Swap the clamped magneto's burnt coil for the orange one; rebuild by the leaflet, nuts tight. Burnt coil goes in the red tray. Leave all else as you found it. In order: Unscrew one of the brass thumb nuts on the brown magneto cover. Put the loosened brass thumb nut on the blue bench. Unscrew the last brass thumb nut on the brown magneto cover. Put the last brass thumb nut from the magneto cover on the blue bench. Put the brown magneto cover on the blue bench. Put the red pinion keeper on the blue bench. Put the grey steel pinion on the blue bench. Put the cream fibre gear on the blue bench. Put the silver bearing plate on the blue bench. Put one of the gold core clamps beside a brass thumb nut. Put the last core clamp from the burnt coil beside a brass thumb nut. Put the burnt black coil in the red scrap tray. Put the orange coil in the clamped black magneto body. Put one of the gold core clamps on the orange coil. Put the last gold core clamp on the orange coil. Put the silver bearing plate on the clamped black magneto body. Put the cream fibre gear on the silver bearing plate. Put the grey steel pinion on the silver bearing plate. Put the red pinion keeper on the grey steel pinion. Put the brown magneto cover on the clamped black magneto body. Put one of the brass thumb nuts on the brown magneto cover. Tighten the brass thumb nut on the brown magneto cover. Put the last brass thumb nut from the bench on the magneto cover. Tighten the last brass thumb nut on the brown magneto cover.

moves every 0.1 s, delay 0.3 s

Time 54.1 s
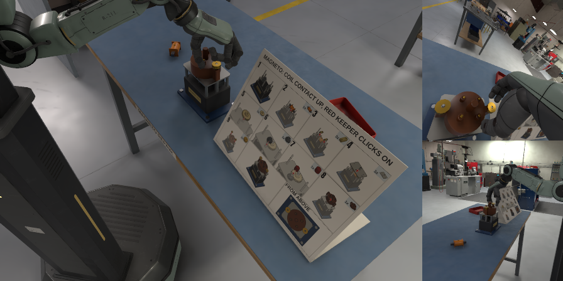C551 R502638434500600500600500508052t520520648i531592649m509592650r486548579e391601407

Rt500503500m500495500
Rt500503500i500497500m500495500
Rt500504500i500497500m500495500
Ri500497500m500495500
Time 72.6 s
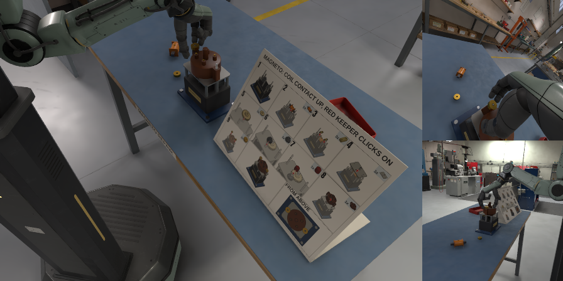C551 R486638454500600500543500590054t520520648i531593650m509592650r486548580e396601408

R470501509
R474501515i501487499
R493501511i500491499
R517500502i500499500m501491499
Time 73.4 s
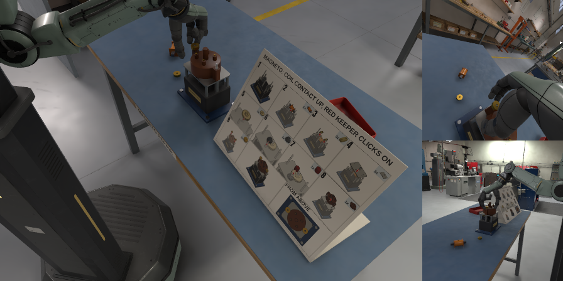C551 R483638454501600500543500590054t520519648i531590649m509595650r486548580e394601407

R468500509i500494499
R473501515i500487499
R493501511i499490499
R517500502i500499500m501491499
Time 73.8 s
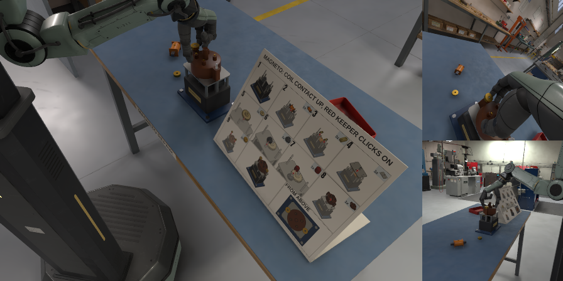C551 R487638450500600500543499590058t520519648i531603651m508591649r486548580e395601407

R528500491i500502500m500493499
R523500483
R500500488m499500500
R476499498m500502500
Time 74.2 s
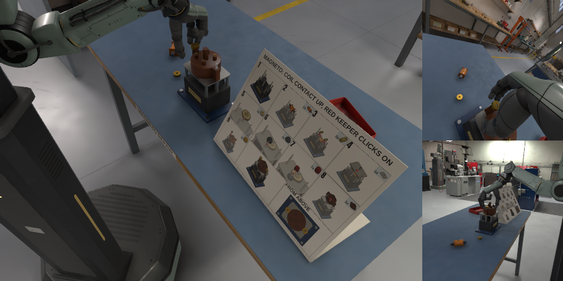C551 R485638454501600500543500590053t520519648i531589650m509594650r486548580e394601407

R467500509
R473501516i501488500m500501501
R494501511i500490500
R517500502i500499500m501491499
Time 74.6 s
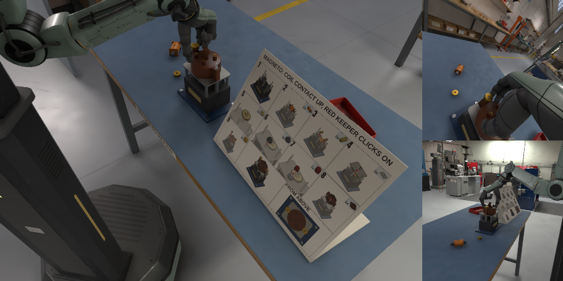C551 R489638449500600500543500590057t520519648i530600650m508591649r486548580e395601407

R527500490m500493499
R522500483i500503500
R500500488m500501500
R477499498i499497500
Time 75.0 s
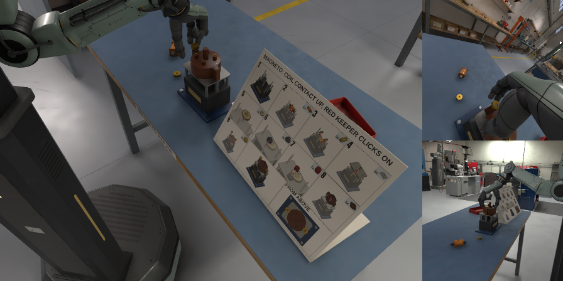C551 R483638454501600500543500590054t520519648i531590650m508596651r486548580e394601407

R468499510i500494500
R473501516i500487499
R495502511i500492499
R519501501i500499500m500492499
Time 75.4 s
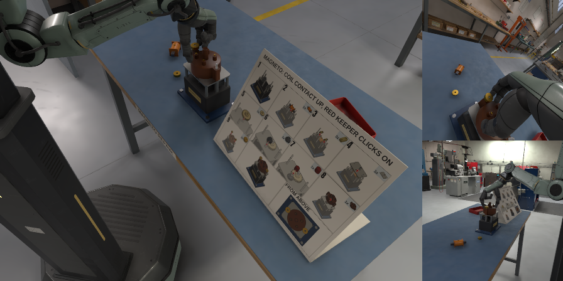C551 R487638450500600500543499590059t520519648i530603650m508592650r486548580e395601407

R528500490i500502500m500495499
R522500483
R499499488m500501500
R476499498i500498500
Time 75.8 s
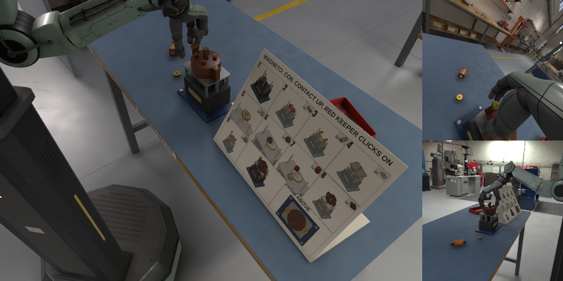C551 R483638454501600500543500590054t520519648i531590649m509595650r486548580e394601407

R468500510i501494500
R473500516i501487500
R491501513i500488500m502498500
R515501503i500498500m502491499
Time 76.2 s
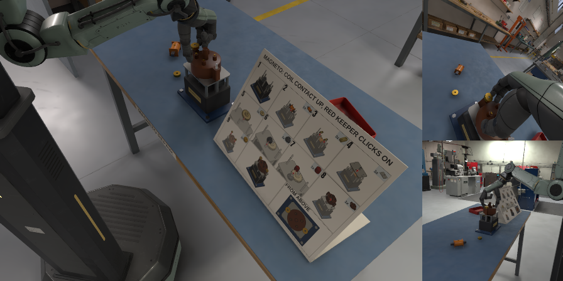C551 R489638449500600500543500590057t520519648i529600650m509592649r486548580e395601407

R526500491i500502500m501493499
R522500483m501496499
R500500487m500501500
R477500498
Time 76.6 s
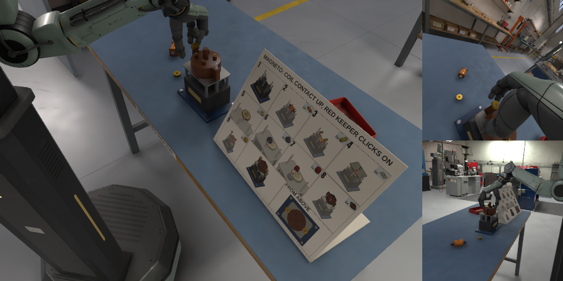C551 R485638454501600500543500590053t520519648i531590650m508594650r486548580e394601407

R468500510i500494500
R473500517i501487499
R493502517i500488499m502497499
R518501512i500498500m501491499
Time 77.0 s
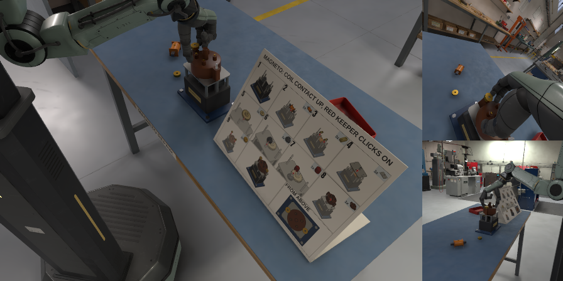C551 R487638450500600500543499590059t520519648i530603650m509592650r486548580e395601407

R520500506i500502501
Rm500499500
R500500501m500501500
hold
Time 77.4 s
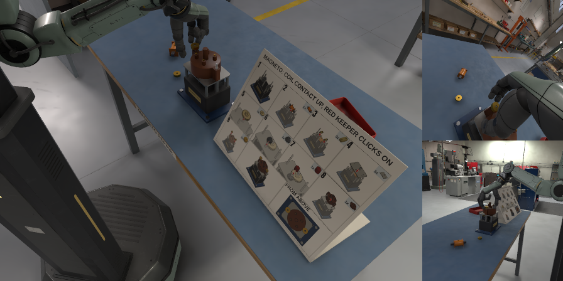C551 R485638456500600500543500590053t520519648i531590649m508593650r486548580e395601408

hold
hold
Rt500503500i500495499m500497500
Rt500504500i500494499m500495500
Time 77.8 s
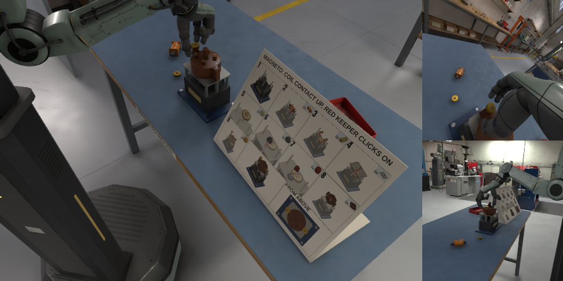C551 R487638456500600500543500590054t520520648i531592650m508592650r486548580e397600408

Rt500504500i500495500
Rt500504500i500496500m500495500
Ri500496500m500495500
Rt500503500i500496500m500495500
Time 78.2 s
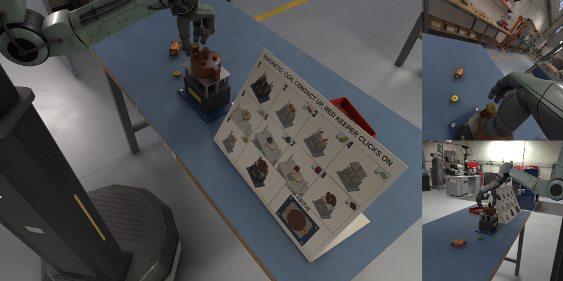C551 R488638456500600500543500590048t520522648i531588649m508590650r486548580e397600408

Rt499503500i500496500m500495500
Rt499503500i500496500m500495500
Rt500503500i500496500m500495500
Rt500504500i500496500m500495500
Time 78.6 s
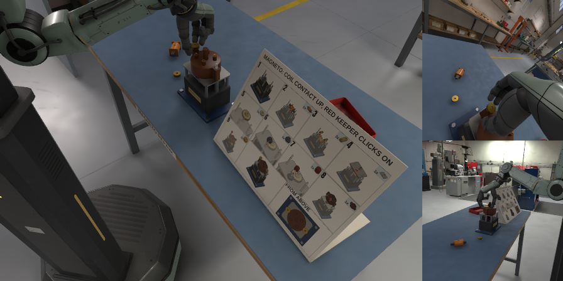C551 R487638456500600500543500590039t520526648i531583650m508583650r486548580e397600408

Ri500496500m500495500
Rt500504500i500496500m500501500
Rt500504500i500496500
Rt500504500i500498500
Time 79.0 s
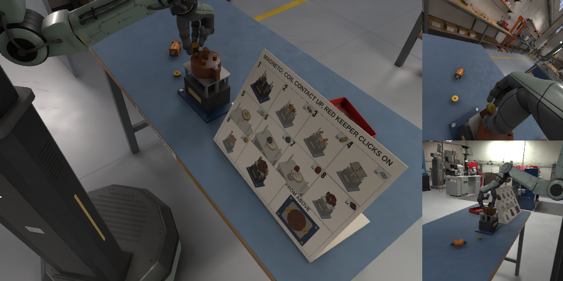C551 R487638456500600500543500590029t519529648i531578650m508578650r486548580e397600408

Rt500504500i500501500
Rt500504500
Rt500504500
Rt500503500
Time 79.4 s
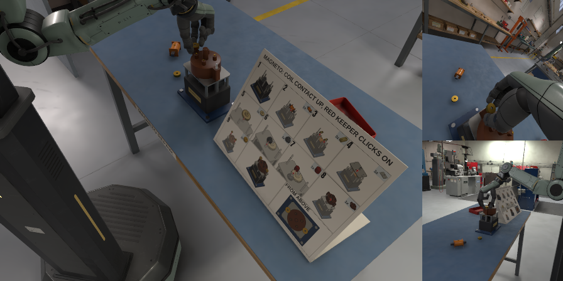C551 R487638456500600500543500590024t520533648i531575650m508578650r486548580e397600408

Rt500499500i499499500m500499500
Rt500505499i499496499m500496499r500501499
Rt500508498i499495499r500500496
Rt501509497i499495498m500496498
Rt501510497i499495498m500495498r500500496
Rt501512497i499494498m500494498r500500497
Rr500500497
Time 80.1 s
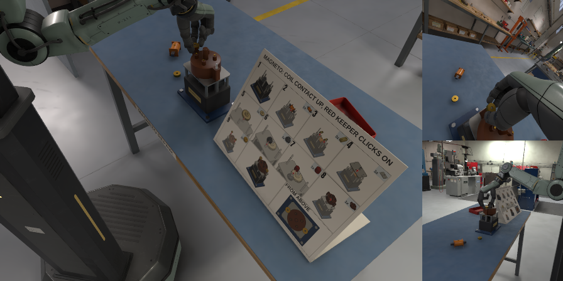C551 R487638456500600500543500590019t520538648i531575650m508577650r486549578e397600408

Rr500501497
Rr500501497
hold
Rr500501497
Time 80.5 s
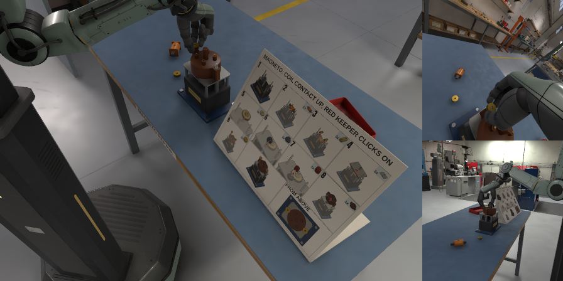C551 R487638456500600500543500590017t520539648i530575649m508577649r486548574e397600408

R500500500500496500500
R500499500500488500500
R500499500500482501500r500502498
R501498500500481501500
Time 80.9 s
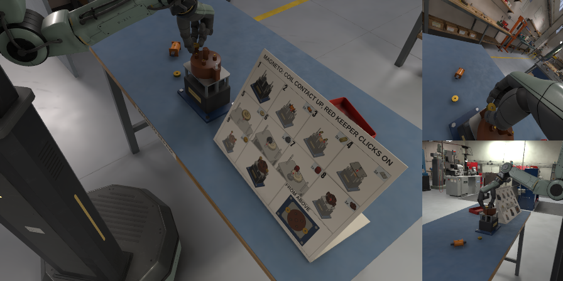C551 R487638456500600500543500590017t520539648i531575649m508577649r486549571e397600408

R500498500500481500500t499513496i499493499
R500498500500481500500t497514495i499493498
R500498500500481500500t497516494i499492497m500494497
R500498500500481500500t497517494i499491497m500493497
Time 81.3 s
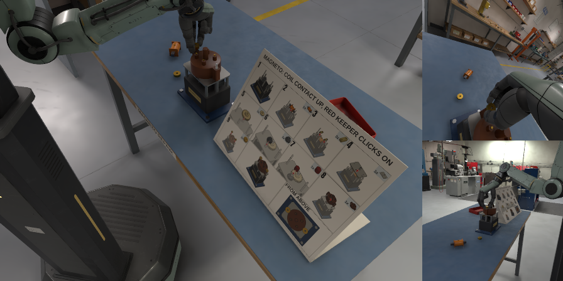C551 R487638456500600500521500598017t522539648i530574649m508576649r486552567e404600409

R500498500500481501500t496517494
R500498501500481501500m500492497
R500498501500482500500
R500496501500482500500
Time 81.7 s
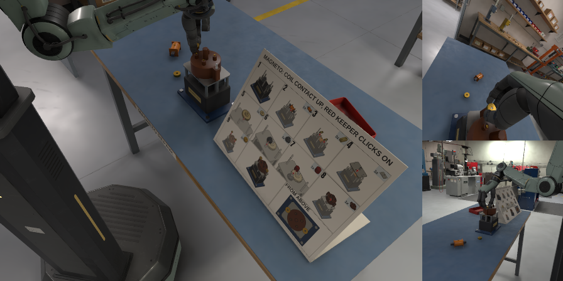C551 R487638456501600500491500600015t522540648i531574649m508576649r486552567e412598411

R500492501500485501500
R500487501
R500488501t501517494i499495498m500490496
Rt502514496i499496499m500491497
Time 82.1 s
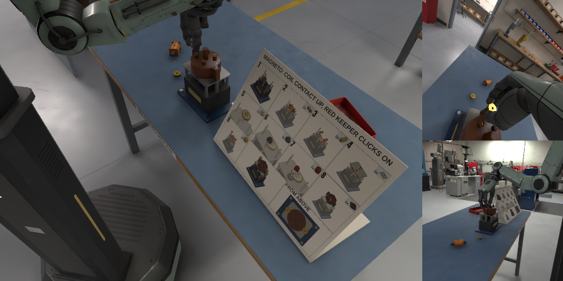C551 R487637456500600500463500593015t519540648i531572649m508577650r486552567e421596413

Rt502510497i499498499m500492497
R500500500
Ri499497499
R499499506500503500500
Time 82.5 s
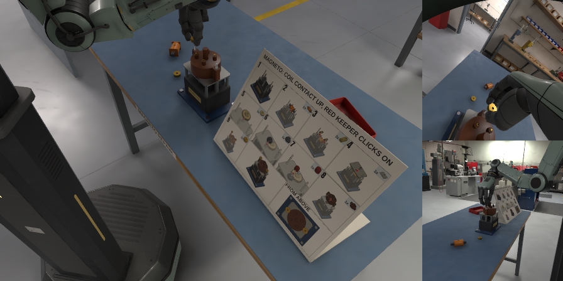C551 R487633456500600500458500591015t518540648i531572649m508578650r486552567e423595413

R497499517500507499500
R495500528500512499500
R494500535500515499500t501512497i499496499
R494501537501516499500t501514496i499495499m499491497
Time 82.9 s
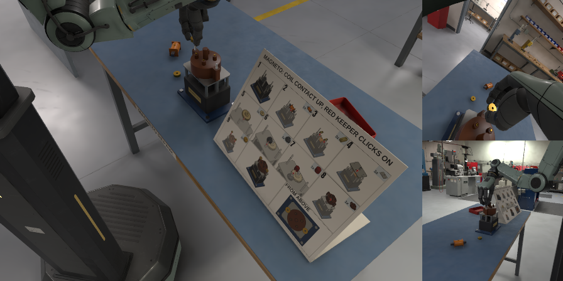C551 R487633457499600500459500591016t519540648i531573649m508578650r486552567e423595414

R495501536501517499500t502516495i499494498m499490496
R495504533501517499500t502517495i499493498m500489496
R495507530501517499500
R495510527501517499500i499494498
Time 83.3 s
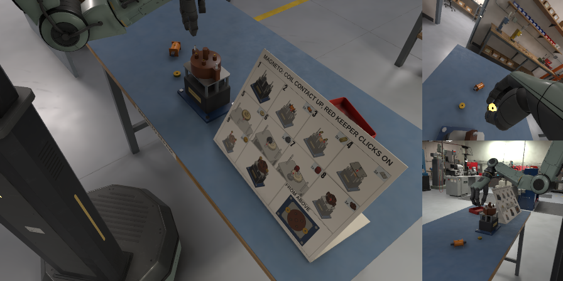C551 R485633472501600500479500598016t519540648i531573649m508578650r486552567e418597416

R496514524501517499500
R496521522501515499500
R496531521501512499500
R497539517501511498500
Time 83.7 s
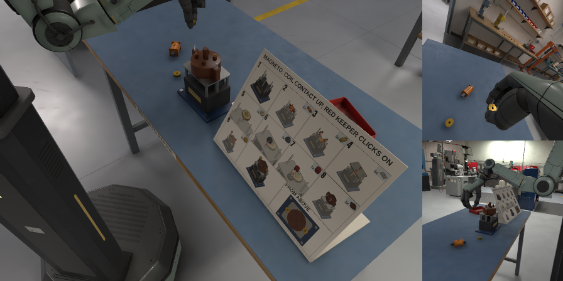C551 R483636485501600499505501600015t519540648i531572649m508578650r486552567e412598417

R498544511501510498500
R499547505501509499500
R499549501501509499500
R499547500501509499500
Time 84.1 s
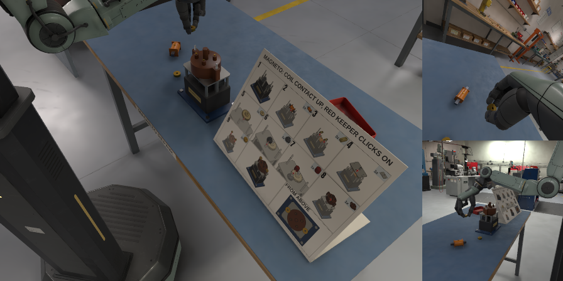C551 R482646494502600499523500597015t519540648i531572649m508578650r486552567e407599417

R499542499501508499500
R500533499500505499500
R500521499500502499500
R500511499
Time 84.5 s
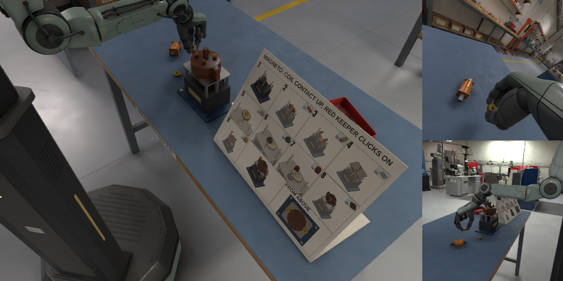C551 R482670496502600500539499592015t519540648i531572649m508578650r486552567e405599417

hold
hold
hold
hold
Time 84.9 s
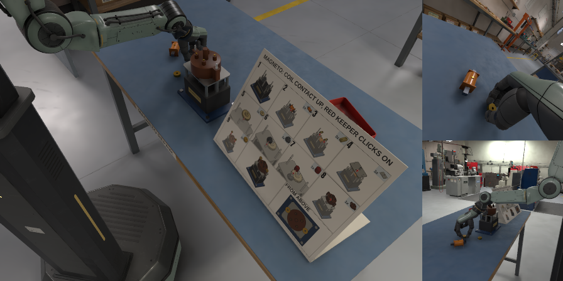C551 R482680496503600500543499590015t519540648i531572649m508578650r486552567e405599417

Rt501508498i499498500m500494498
Rt500501500i500499500m500499500
Rt500499500i500501500m500501500
R500500500
Rt500499500i500501500m500501500
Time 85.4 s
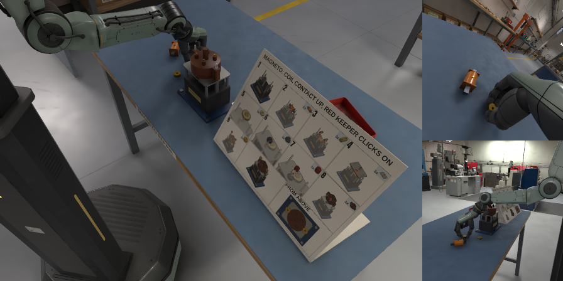C551 R482680496503600500543499590015t519540648i531572649m508578650r486552567e405599417

Ri500501500m500501500
Rt500495500i500505500m500505500r500500501
Rt500488500i500511500m500509499r500498505
Rt500483500i500513500m500510499r500499506
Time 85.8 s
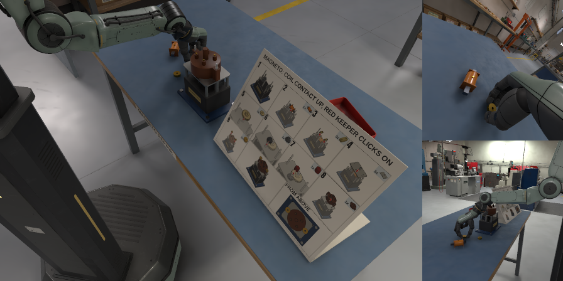C551 R482680496503600500543499590019t519538648i531574649m508580650r486552567e405599417

Rt501480500i500512501m500510500r500499506
Rt501480499i500511500m500509500r500499506
Rt500488500i500511500m500510500r500499505
Ri500511500m500510500r500498504
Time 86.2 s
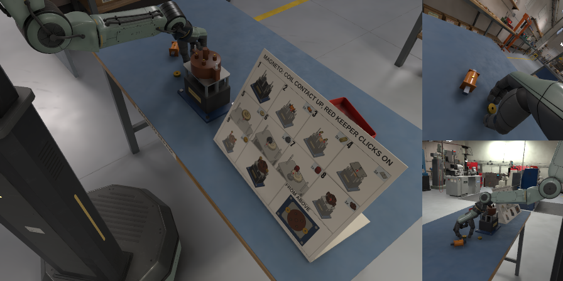C551 R482680496503600500543499590039t519528648i531584650m508588649r486551571e405599417

Rt500496501i500511500m500511500r500499503
Rt500493500i500511500m500511500
Rt500491500i500510500m500511500
Rt500490500i500510500m500511500
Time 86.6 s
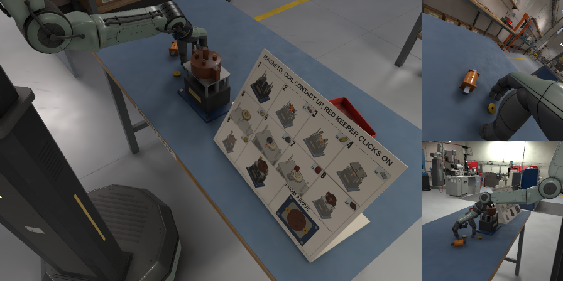C551 R482680496503600500543499590071t519509648i531599650m508601650r486549578e405599417

Rt500489500i500510500m500510500
Rt500493500m500506500
Rm500501500
hold
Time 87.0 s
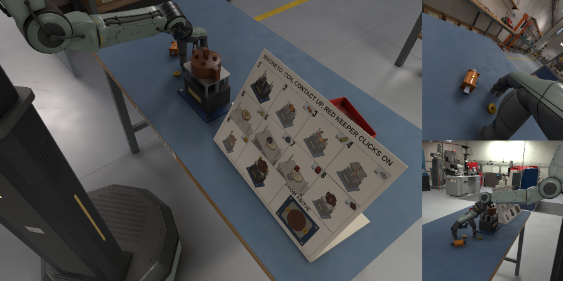C551 R482680496503600500543499590095t519500649i531613650m509615650r486549580e405599417

hold
R500495500
R500487500
R500478500500502500500
R500469499500504500500
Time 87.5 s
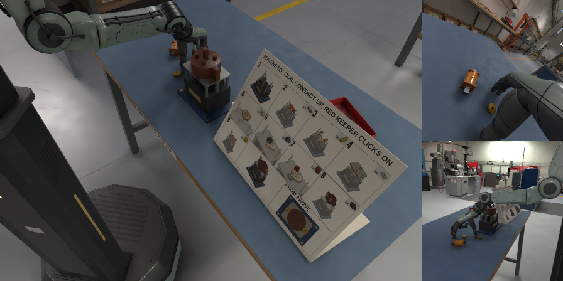C551 R482680496503600500543499590108t519493649i531620650m509620650r486549580e405599417

R501460496500506500500
R502455492500508501500
R504453487500510501500
R506455480500510501500
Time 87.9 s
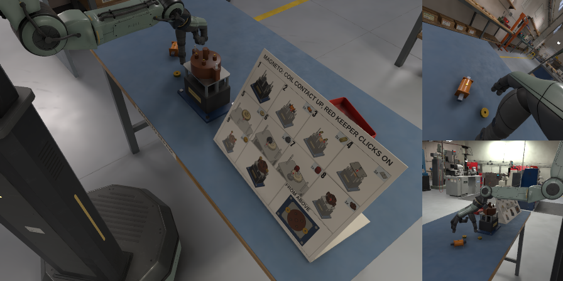C551 R482670496503600500545498589108t519493649i531620650m509620650r486549580e403600416

R508458474500510501500
R510464467499511502500
R511470462499511502500
R512477458499510501500
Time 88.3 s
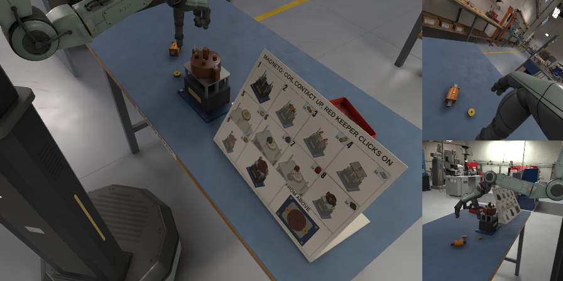C551 R484648489503600501559498581108t519493649i531619650m509620650r486549580e399600412

R513483454499510501500
R514489452499510501500
R515494451499509501500
R515499451499508500500
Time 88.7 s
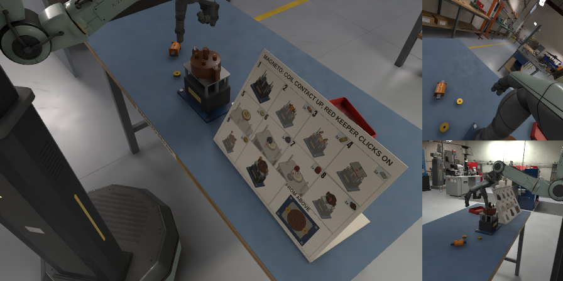C551 R489635471501600500571499570108t519493649i531619650m509620650r486549580e396600409

R511510460499506500500
R506525476499505501500
R503528490
R501520497
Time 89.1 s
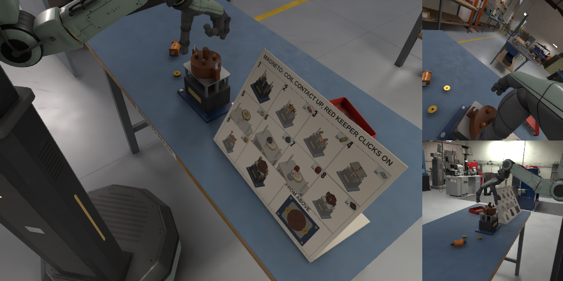C551 R495633450501600501580499560108t519493649i531619650m509620650r486549580e394601407

R500511500
R500505500
hold
hold
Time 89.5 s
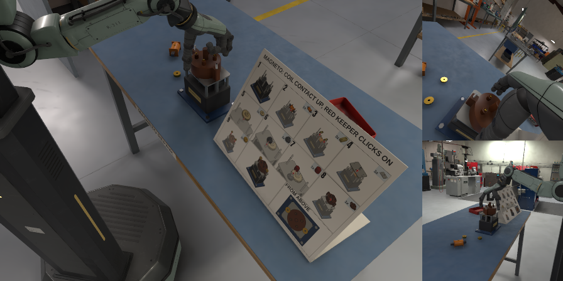C551 R496642446499600500582500558108t519493649i531619650m509620650r486549580e391601407

R500501500
hold
hold
hold
Rt500504500i500497500m500497500
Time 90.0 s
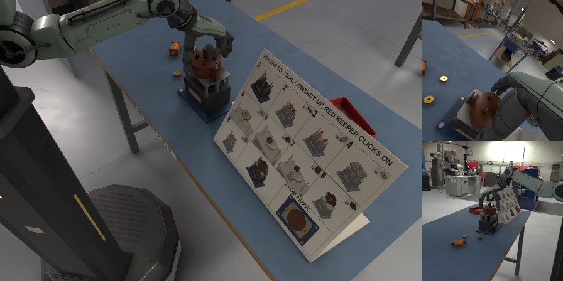C551 R496644446500600500582500558108t519493649i531619650m509620650r486549580e391601407

Rt500506500i500495500m500495500
Rm500495500
Rt500505500i500496500m500495500
Rt500505500i500496500m500495500
Rt500505500i500496500m500495500
Rt500505500i500496500m500495500
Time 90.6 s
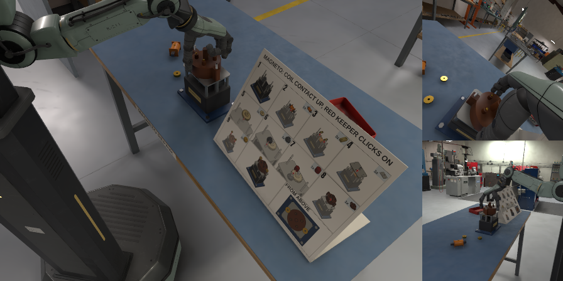C551 R496644446500600500582500558099t520498649i531615650m509616650r486549580e391601407

Rt500499500i500496500m500495500
Rt500498500i500495500m500495500
Ri500495500m499500500
Ri500495500m500502500
